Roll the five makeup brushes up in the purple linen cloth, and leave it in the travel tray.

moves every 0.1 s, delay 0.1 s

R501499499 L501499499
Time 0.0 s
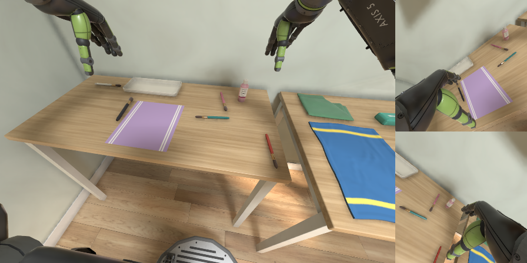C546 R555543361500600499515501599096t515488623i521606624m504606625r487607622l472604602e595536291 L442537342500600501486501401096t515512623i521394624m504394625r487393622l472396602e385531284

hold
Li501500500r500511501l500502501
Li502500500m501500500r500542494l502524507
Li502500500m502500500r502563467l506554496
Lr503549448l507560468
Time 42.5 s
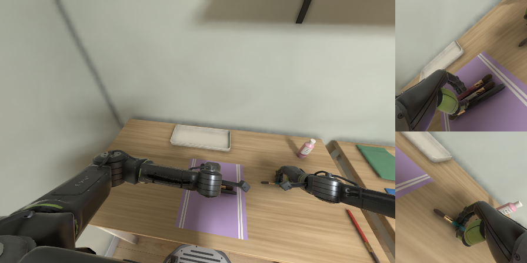C546 R589657320499600500502500600011t516537622i523564624m506562624r490541558l479540553e630564248 L513647320499600500478500402027t515475624i524433625m507433625r490458557l478459552e430598306

Rl500501499 L475480513500518499500l500501503
Rt500504499i500497499m500496499r499501499l500501499 L470487514500519500500r500500502l500500502
Rt500505499m500496499r499501499 L468492516500518500500l501502503
R499498498m500496499r499501499 L468496516500518500500r500500502l501501503
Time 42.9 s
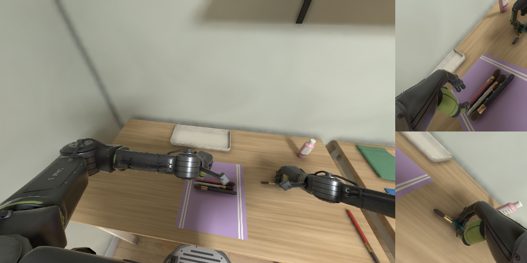C546 R590657320499600500502500600009t516538622i524562624m506561624r490542556l478541551e630564248 L502640326499600500453500412032t515477625i524430626m507430625r490459562l478460556e411587305

R499495498i499498500 L468498516500518499500r500500502
R496489498i499497500 L468500516500518499500r500500502l501500502
R492483499t500506498m500496499r500501500 L468500516500518500500r500500502e471475488
R486479499e500491503 L467499516500518500500l500500501
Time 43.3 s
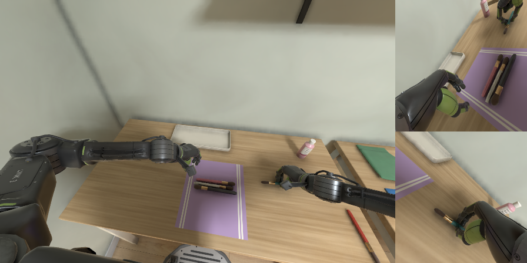C546 R589654319499600500502500600009t516537623i523561625m506560624r489542556l478542551e631562247 L489639333499600500430500428032t515477625i524430626m507430625r490459564l479461559e396577299

R478477498500501500500t501507498m500496499e498492508 L467499517500518500500r500501501
R467481498500502500500e495497516 L468499517500518499500
R458487497500503499500i500497499m499495498e492503525 L468499516500518499500
R452493497500503500500e486508534 L468499517500518500500
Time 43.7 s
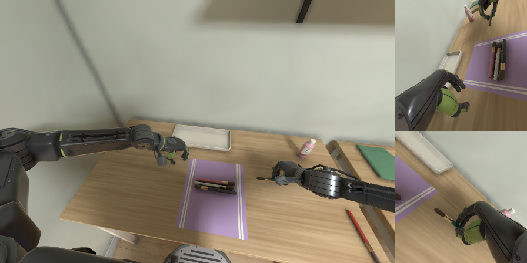C546 R580646319499600500503500600008t516538623i523561625m507560625r490543556l478542551e630560250 L476639340500600500415500447032t515477625i524430626m507430625r490460566l479461560e391570295

R450498497500503500500i500496499e481510540 L468500516500519500500
R450500497500502500500t500507498e476514541 L469498515500519500500
R450501497500502500500m500497499e473514541 L471499513500517500500
R451501496500503500500t499507498e467515541 L483499507500511499500
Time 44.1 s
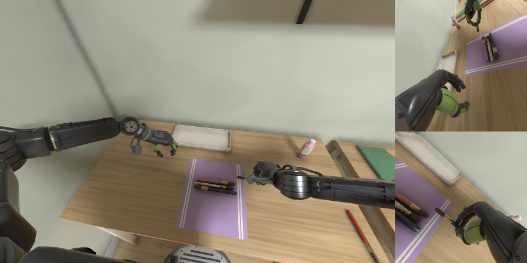C546 R556645318500600500508500600006t517538623i523560625m506558624r490543556l478542551e619567271 L461639348499600500403499475032t515477625i524430626m507430625r490460566l479461560e388569293

R451501496500503500500m500496499e462517539 L495499502
R451501496500503500500e460517536
R452501496t500507497e459517531
R455501496500502500500e458516526
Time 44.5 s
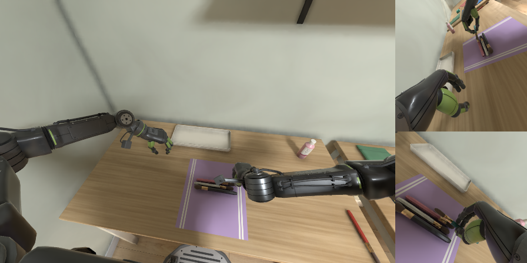C546 R537646316500600500512500599006t516539623i524560625m506559625r490543556l478542551e606572283 L458639349500600500402500481032t515477625i524430626m507430625r490460566l479461560e388569293

R461500497500503500500e463512521
R478500498
hold
R501499499 L502498498
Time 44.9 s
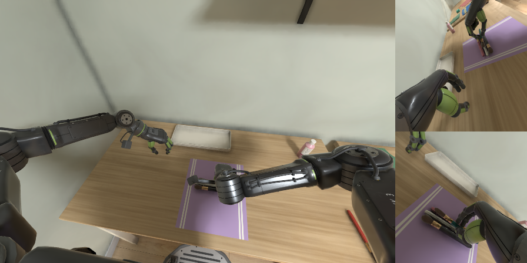C546 R521646315500600499515500599006t516539623i524560625m506559625r490543556l478542551e591578292 L458639349500600500402500481032t515477625i524430626m507430625r490460566l479461560e389569293

hold
R501500499
R499506501
R498512502
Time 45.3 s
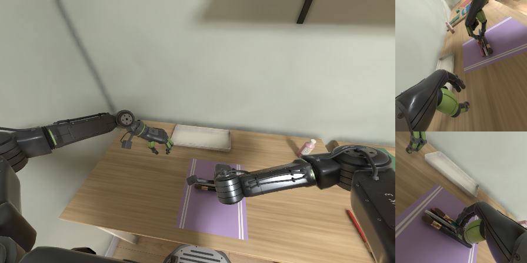C546 R521647316500600500515500599006t516539623i524560625m506559625r490543556l478542551e590578292 L458639349500600500402500481032t515477625i524430626m507430625r490460566l479461560e388569293

R499512501
R500509499
R501505499501500501500
R501501499
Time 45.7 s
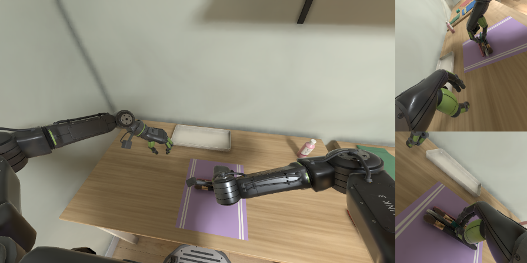C546 R520652316500600499515500599006t516539623i524560625m506559625r490543556l478542551e589581292 L458639349500600500402500481032t515477625i524430626m507430625r490460566l479461560e389569293

hold
hold
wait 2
R501499499
R502499499
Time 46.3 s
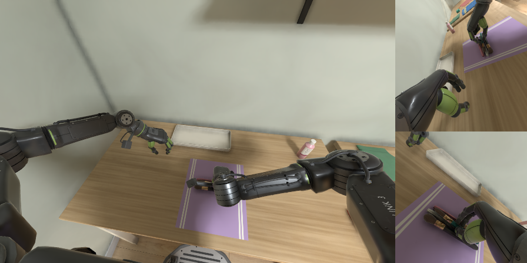C546 R520652316500600500515500599006t516539623i524560625m506559625r490543556l478542551e590581291 L458639349500600500402500481032t515477625i524430626m507430625r490460566l479461560e389569293

Rt500508498m500495498
hold
hold
Rt500504499i500498500m500498499
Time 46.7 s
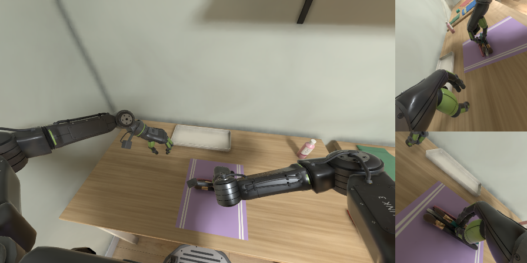C546 R520652316500600500515500599006t516539623i524560625m506558625r490543556l478542551e590581291 L458639349500600500402500481032t515477625i524430626m507430625r490460566l479461560e389569293

R500498499t500500499i500499500m499500500
R500497499t500498500i500502500m500502500
R502495499500501500500t500496500i500505500m500504500
R511489496500504500500t500490500i500510500m500510500r500499502l500499501
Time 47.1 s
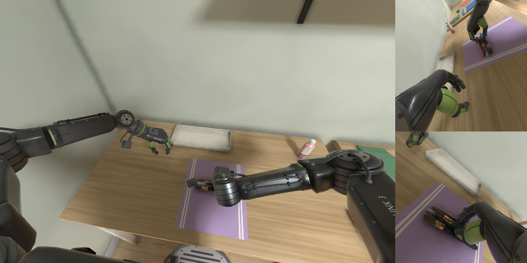C546 R520652316500600500515500599009t516537623i524561625m506560625r490543556l478542551e590581291 L458639349500600500402500481032t515477625i524430626m507430625r490460566l479461560e389569293

R521483492500509500500t499489501i500506500m500509500r500500504l500500503e514490496
R532481488500513500500i500504500r500499504l500499503e520488492
R540483486500515500500t499495501r501497504l501497504
R545490484500516500500r500497504l501498504
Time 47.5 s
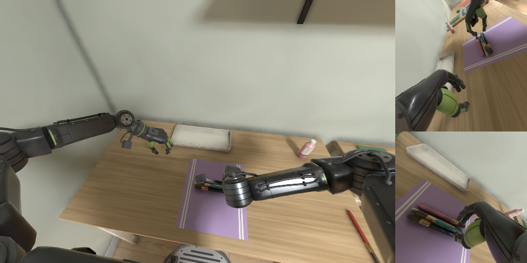C546 R531645313500600500530500595028t515526624i524569625m506569625r490542560l478541554e596578289 L458639349500600500402500481032t515477625i524430626m507430625r490460566l479461560e389569293

R547496483499517500500r500498504l501499503e531497476
R548499483499517500500r500500502e530495474
R548500484500517499500r500500502l500500502e531495471
R548501483500517499500e529495468
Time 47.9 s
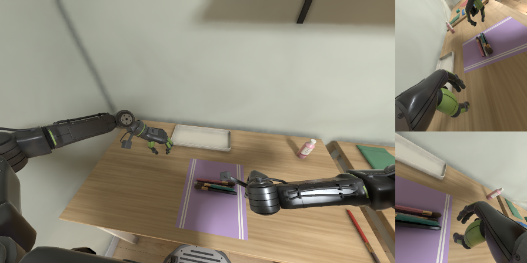C546 R551643306499600500553501585031t515524624i524570625m506570625r490539564l479539558e610576279 L458639349500600500402500481032t515477625i524430626m507430625r490460566l479461560e388569293

R548501483500517500500r500501501e527492466
R549501485500517500500r500501501e526490464
R548500487500516499500e523490464
R548500486500516499500e520489463
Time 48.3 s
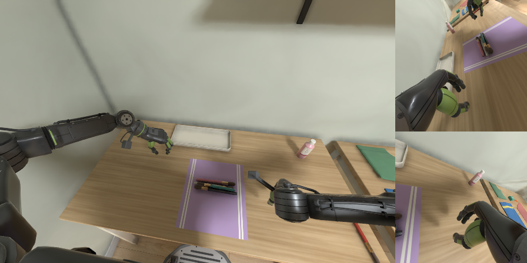C546 R575644299500600500575500566031t515524624i524570625m506570625r490540566l478539559e625571259 L458639349500600500402500481032t515477625i524430626m507430625r490460566l479461560e388569293

R548500483500517500500
R548500481500517500500
R548501480500517499500
R547501481500517499500
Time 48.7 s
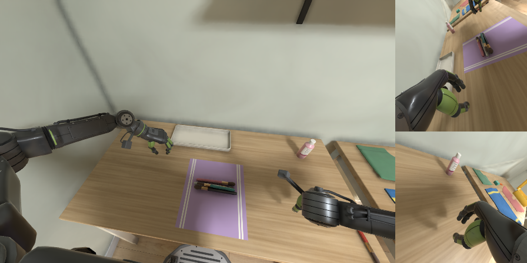C546 R594644292500600500588500547031t515524624i524570625m506570625r490540566l478539559e631568245 L458639349500600500402500481032t515477625i524430626m507430625r490460566l479461560e388569293

R547500482500517500500
R548500483500517500500
R547500483500517500500
R547500483499517500500
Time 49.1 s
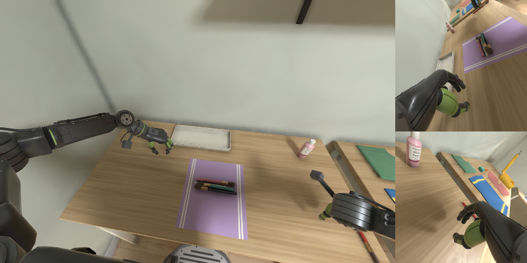C546 R615645285499600500597500522031t515524624i524570625m506570625r490540566l478539559e634562229 L458639350500600500402500481032t515477625i524430626m507430625r490460566l479461560e388569293

R546499484500516499500
R543500485500515499500
R537500487500513500500
R521499491500508500500
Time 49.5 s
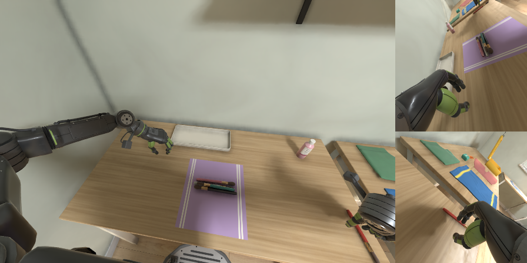C546 R637645278499600500600501496031t515524624i524570625m506570625r490540566l478539559e634558217 L458639350500600500402500481032t515477625i524430626m507430625r490460566l479461560e388569293

hold
R500498499
hold
R501501499
R508509495500501500500
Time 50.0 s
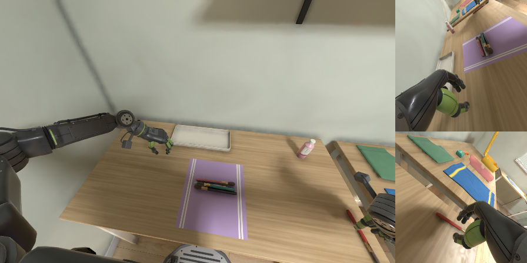C546 R639645277500600500600500494031t515524624i524570625m506570625r490540566l478539559e634558216 L458639350500600500402500481032t515477625i524430626m507430625r490460566l479461560e388569293

R515517491500502500500
R513520492
R507519495
R503516497
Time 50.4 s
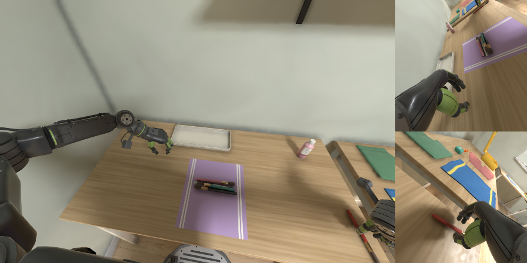C546 R643652275499600500600501492031t515524624i524570625m506570625r490540566l478539559e634558217 L458639350500600500402500481032t515477625i524430626m507430625r490460566l479461560e388569293

R500512499
R499505499
hold
Rt501499500
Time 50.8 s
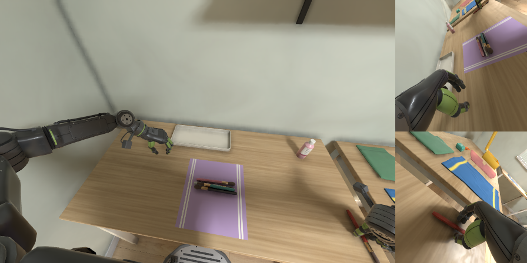C546 R645657274500600500600500492030t514525624i524570625m506570625r490540566l478539559e634560219 L458639350500600500402500481032t515477625i524430626m507430625r490460566l479461560e389569293

R500503499t501498500
Rt501503500i500496500m500496500
R499501499
R499500499m500496500
Rt501504500i500496500m500496500
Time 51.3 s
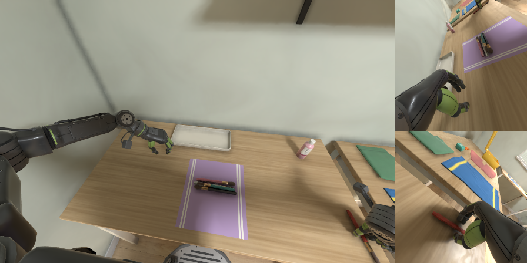C546 R645657274500600500600500492027t514525624i524568625m506567625r490540566l478539559e634560219 L458639350500600500402500481032t515477625i524430626m507430625r490460566l479461560e389569294

Rt501504500i500496500m500496500
Rt501505500i500496500m500496500
Rt501505500i500496500m500496500
Rt501506500i500496500m500496500
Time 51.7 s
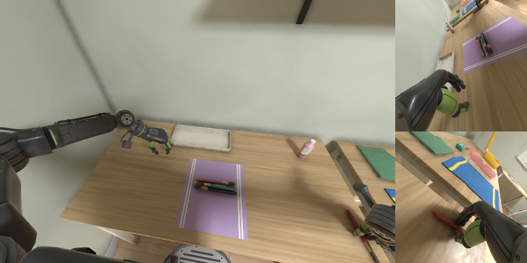C546 R644657274499600500600501492021t514527625i524563625m506562625r490540566l478539559e634560219 L458639350500600500402500481032t515477625i524430626m507430625r490460566l479461560e389569293

Rt501506499i500496500m500496500
Rt501507499i500496500m500496500
Rt500507499i500496500m500496500
R500499499i500495500m500496500
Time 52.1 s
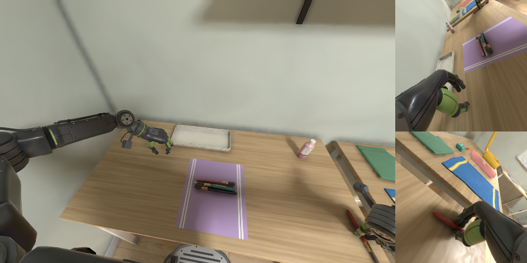C546 R644657274499600500600501492012t515530624i524558625m506557625r490540566l478539559e634560219 L458639350500600500402500481032t515477625i524430626m507430625r490460566l479461560e389569293

R499496499t500501500i500495500m500501500
R495490501t501504499i499499499m500499499
R489483504t501509498i499498499m500496498r500500498l501501499
R481478506t502513496i499497498m500494497r500500497l501501497
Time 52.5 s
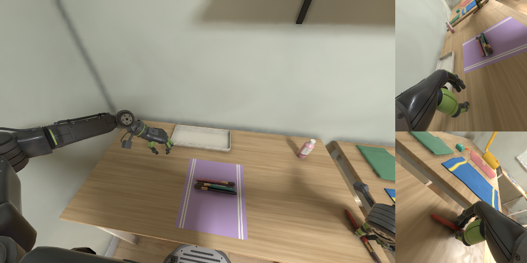C546 R643655275499600500600501492010t514531625i524555626m506557625r490540566l478539559e634559219 L458639350500600500402500481032t515477625i524430626m507430625r490460566l479461560e388569293

R474477509500499499500i499495498m500494497r500500497
R465481513500493500500t501512496i499493497m499493497r500500497l501500497
R456485517500487500500t501512497r500500497
R452492518500484500500r500500497l500500498e502506524
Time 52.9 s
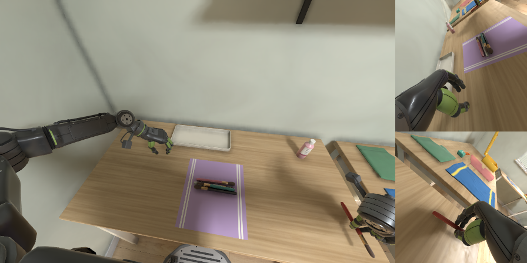C546 R630645280500600500600500499008t515533624i524555625m506555625r490540562l479540556e634560222 L458639350500600500402500481032t515477625i524430626m507430625r490460566l479461560e388569293

R451498518500482500500r500500497l500500498
R451499519500481500500t501513496i498495498l500500498
R450501518500482501500r500501497l500501498
R451500518500482501500
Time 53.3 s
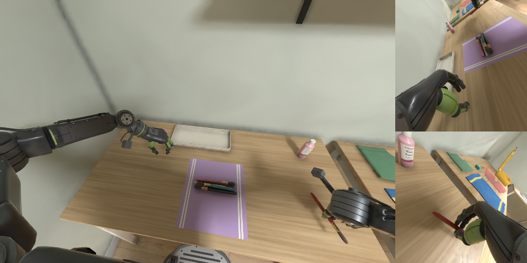C546 R608644288500600500596500526008t515532625i524555625m506555625r490540559l479540553e633564236 L458639350500600500402500481032t515477625i524430626m507430625r490460566l479461560e388569293

R451500518500482500500e490511542
R451500518500482500500r499501499l500501499e487511543
R451500519501482500500e484512542
R451501518500482501500e480512541
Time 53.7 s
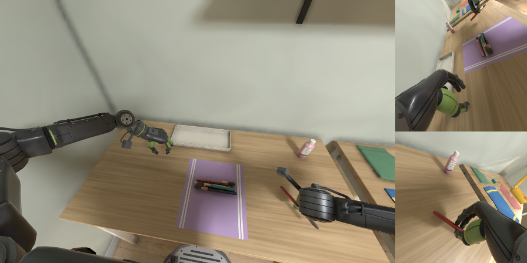C546 R589645296500600500587500549008t515533624i523556625m506555625r490541557l478541552e629568250 L458639350500600500402500481032t515477625i524430626m507430625r490460566l479461560e388569293

R451500518500482501500r500501499e478511539
R451500518501482501500e476510537
R451500518500481500500e473508537
R452500518500482500500e472506535
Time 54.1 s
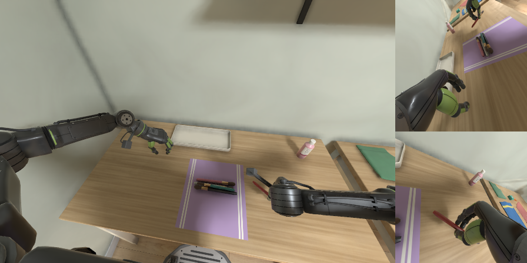C546 R565646305500600500568500574008t515533624i523556625m506555625r490542556l478542551e616574272 L458639349500600500402500481032t515477625i524430626m507430625r490460566l479461560e388569293

R451500518501482501500e471505532
R451500518501482501500e470504529
R452499518500482500500e469502527
R452500518500482500500e468501525
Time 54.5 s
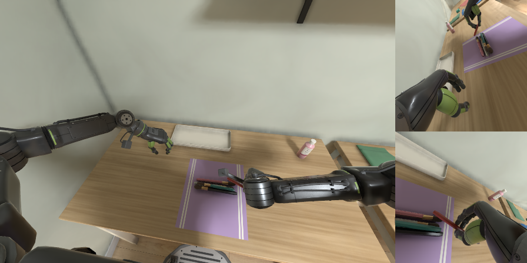C546 R546646312500600500548500588008t515533624i523556625m506555625r490542556l478542551e606576282 L458639349500600500402500481032t515477625i524430626m507430625r490460566l479461560e388569293

R453500518500482501500e469501521
R456500516500483501500e472499518
R463499514501486501500
R479499507501492501500
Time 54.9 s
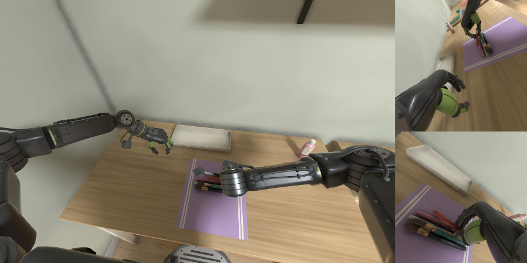C546 R525646320500600499522501597008t515533624i523556625m506555625r490542556l478542551e592576292 L458639349500600500402500481032t515477625i524430626m507430625r490460566l479461560e389569293

R494499501
R501499499
Rt500512496m500495498r500501500
hold
